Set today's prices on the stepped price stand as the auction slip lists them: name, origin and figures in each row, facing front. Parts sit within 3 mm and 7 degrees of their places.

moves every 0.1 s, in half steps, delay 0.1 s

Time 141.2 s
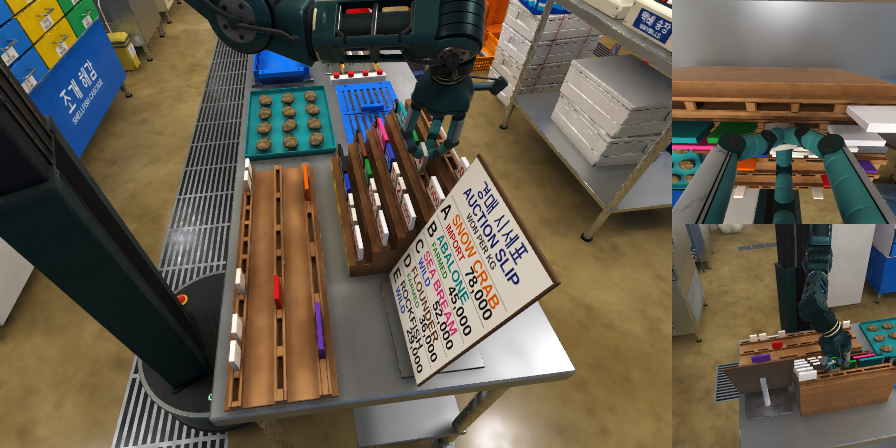C548 R541598387496600496461495408003t500493650i505503651m486508652e471539387

R498512511482500499500
hold
hold
hold
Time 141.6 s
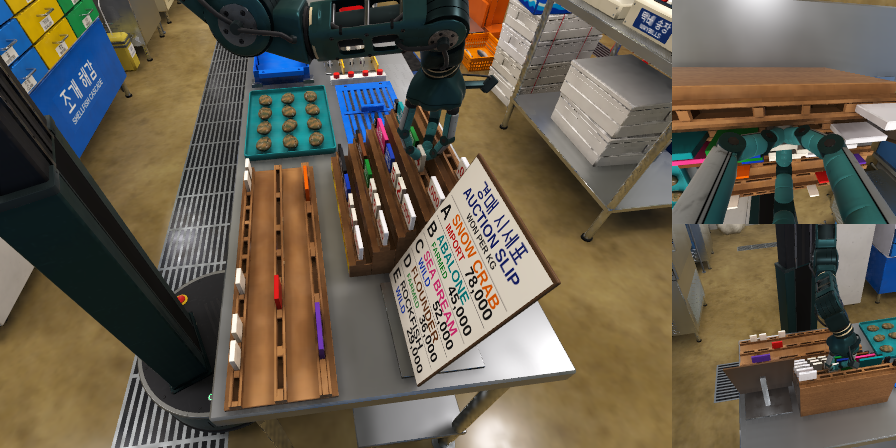C548 R541600389497599485461485409003t500493650i505503651m486508652e470540390

hold
Ri479488484m525486484
Rt500508495i486492489m519489488
Rt500497500i500500497m507496496
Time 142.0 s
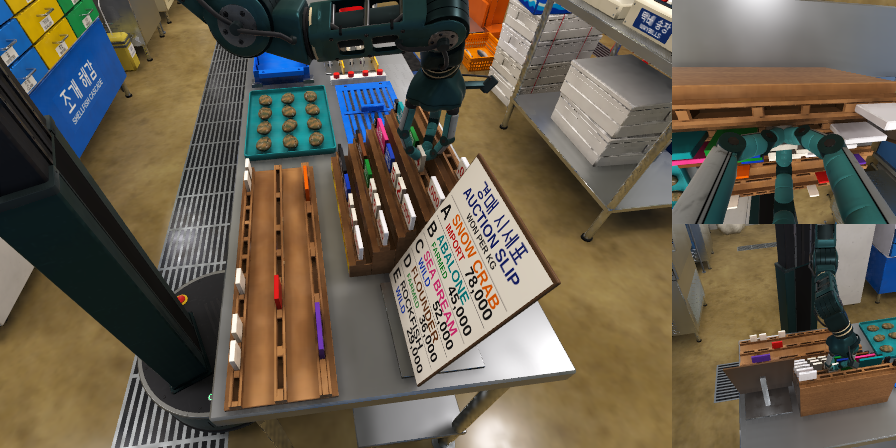C548 R541600389497599485461486409003t500493650i506503651m486508652e470540390

Rt500489502i510506501m498501500
Rt500488503i511506502m497502500
Rt500488503i511507503
Rt500495501
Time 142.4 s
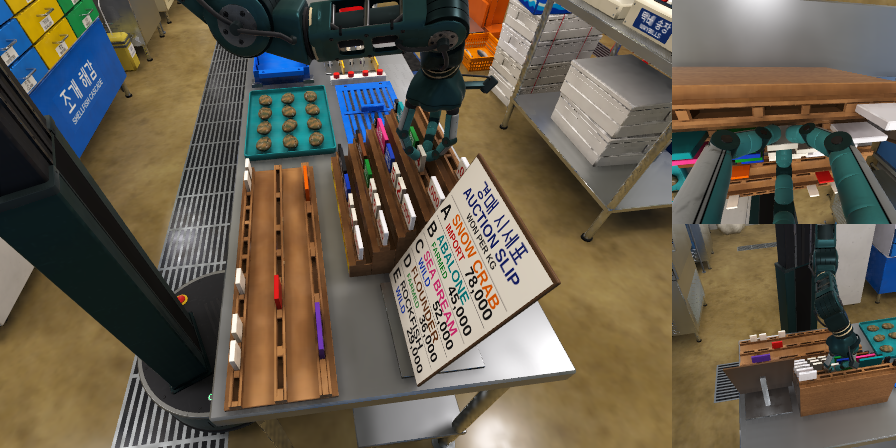C548 R541600389497599485461486409017t500483652i514508652m484509652e470540390

Ri502501500
R503496500i499500500
R500480500t500498501
R497460500
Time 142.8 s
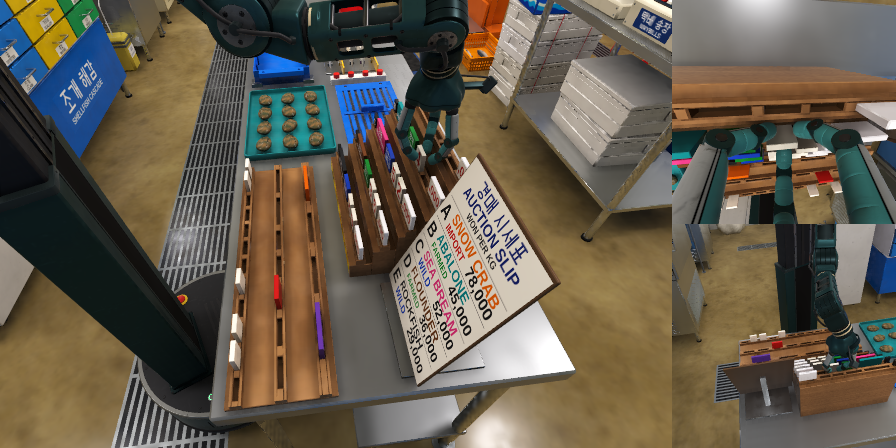C548 R541600389497599485461485409023t500481652i517510653m483510653e470541390

R486452495t500499500
R473456490t500498500i502501500m498501500
R451484477497500500500i503502500m497502500
R427516464t500498500
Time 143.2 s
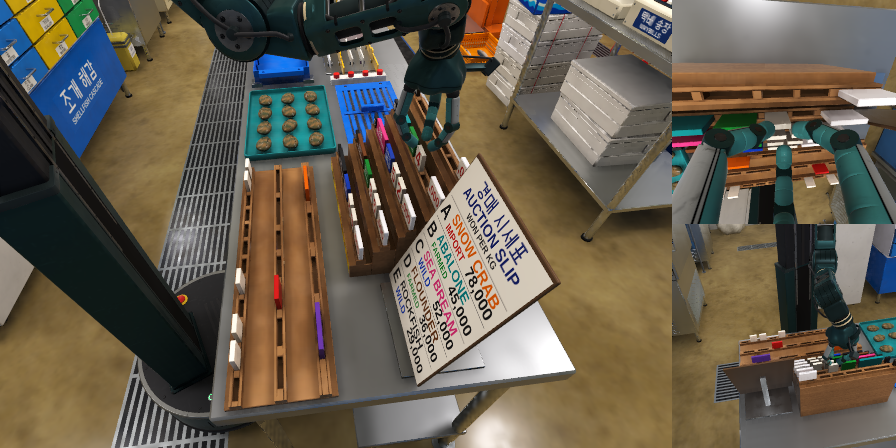C548 R537591387498599485461486409025t500479653i517510653m483510652e466545389

R410536454497500500500
R401538449497502500500
R401538449496502498500
R405536451494500499500
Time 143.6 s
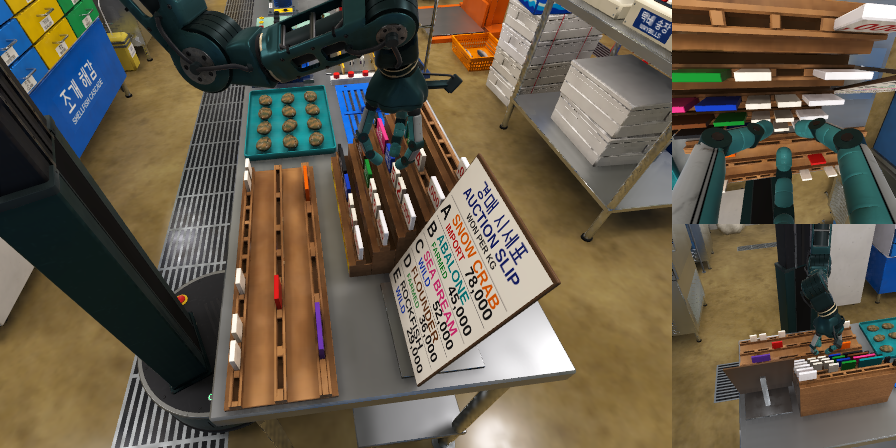C548 R518597378499599483460484410029t500477653i520511653m480511653e448556387

R405538451494500499500
R403540452494500499500
R400540451
R400538451494500499500
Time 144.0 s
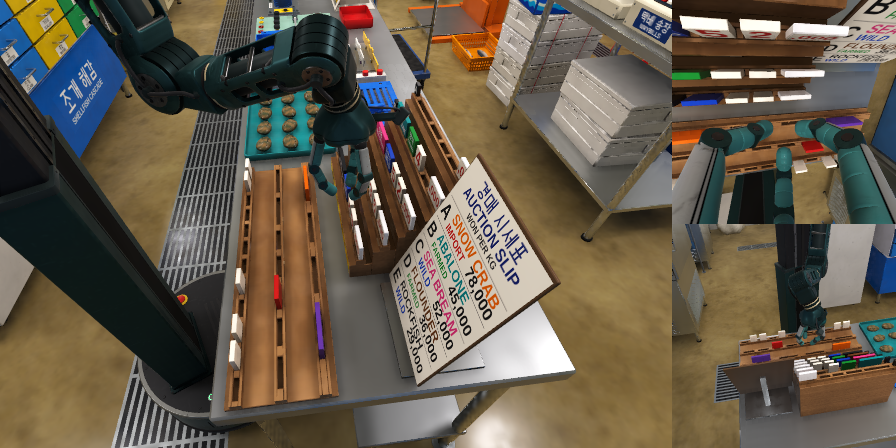C548 R498606368501598480460482410029t500477653i520511653m480511653e430563389

R401538449
R401540449494500499500
R402542450
R402542450494500499500
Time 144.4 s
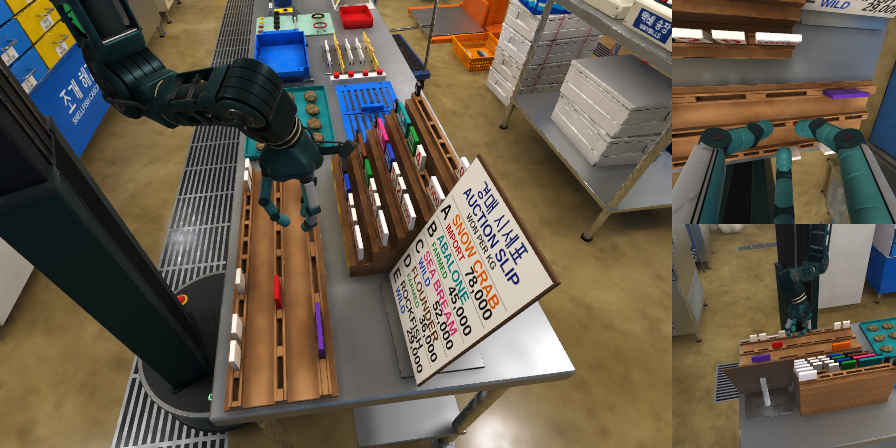C548 R477614357502597477460480411029t500477653i520511653m480511653e415565394

R404542446
R408542448496500501500
R433542462
R460540482
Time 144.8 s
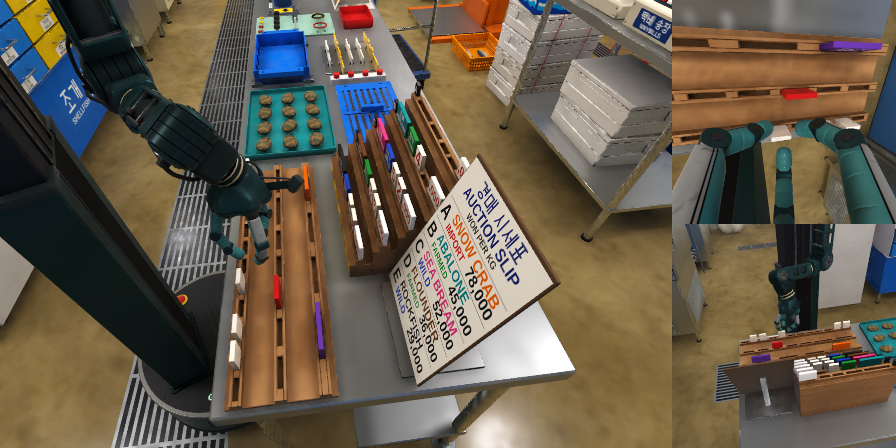C548 R458622347504597475460479411029t500477653i520511653m480511653e410565399

R485526493498502501500
R496510498
hold
hold
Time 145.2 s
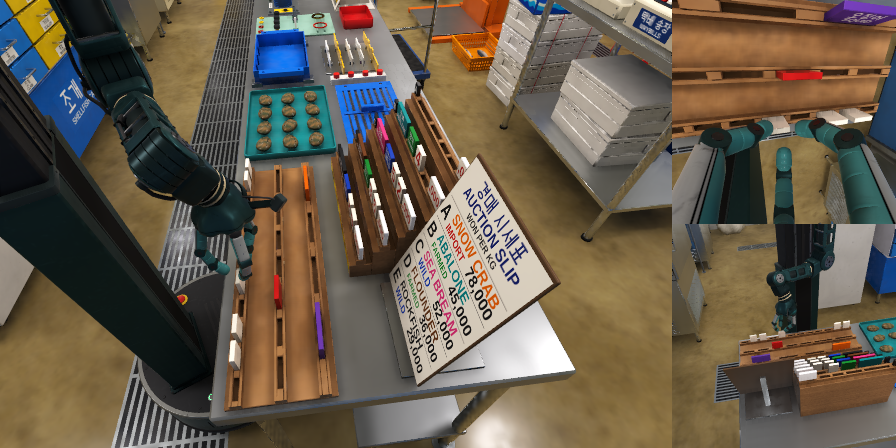C548 R455627345503597475459478411029t500477653i520511653m480511653e409565399

R500514500
R500530500
R498538501500498500500
R501534502t500504500i497498500m503498500
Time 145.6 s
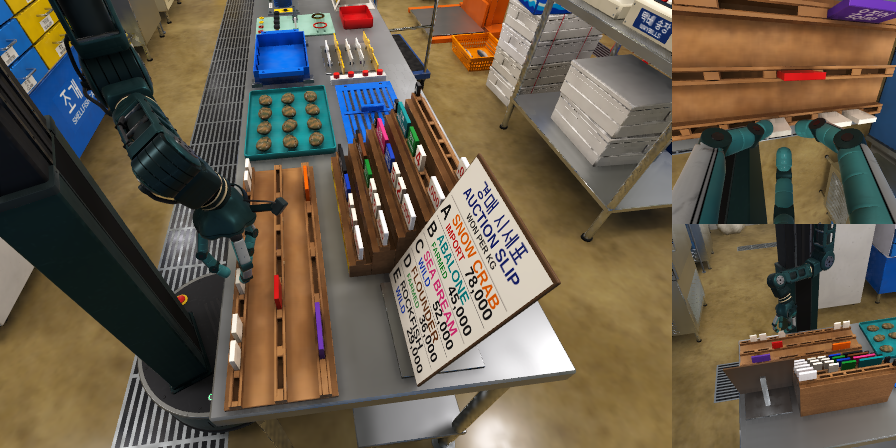C548 R454631345503597475459478411029t500477653i520511653m480511653e409565399

R501522502t500506500i495497500m505497500
R500510500
Rt500506500i495497500m505497500
R500500500t500506500i495497500m505497500
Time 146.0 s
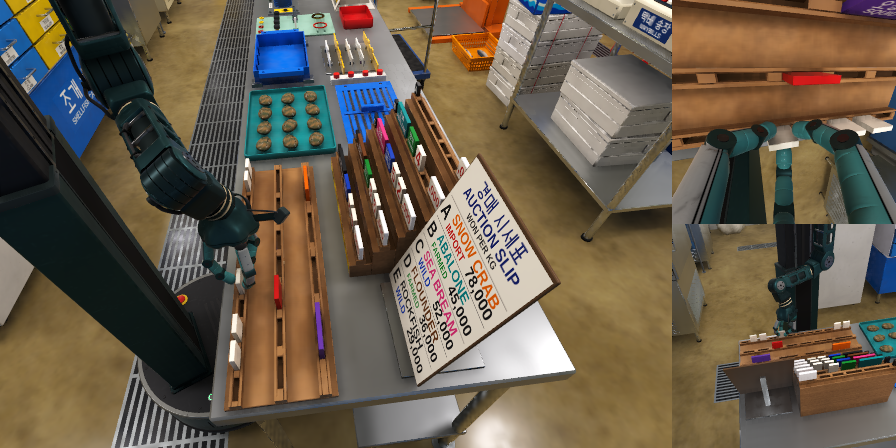C548 R454635345503597475460478411019t500483653i516509653m484509653e410565399

Rt500506500i495497500m505497500
Rt500506500i494497500m503498500
Rt500500499i494497499m501500499
Ri493496499
